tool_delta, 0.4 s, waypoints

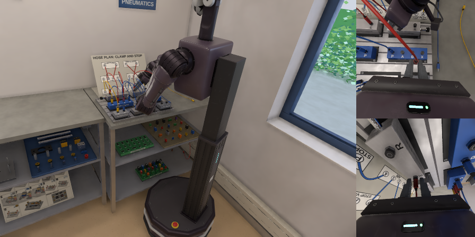R -222 690 1537, -58 80 -16, 27 0 -96, 22. L -49 636 1448, -31 82 49, 85 0 53, 11. Base. Camera 1612, 7 51 86, 99 -14 0

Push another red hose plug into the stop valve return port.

R504482413496495478500 L500500500500500500489 B500500500
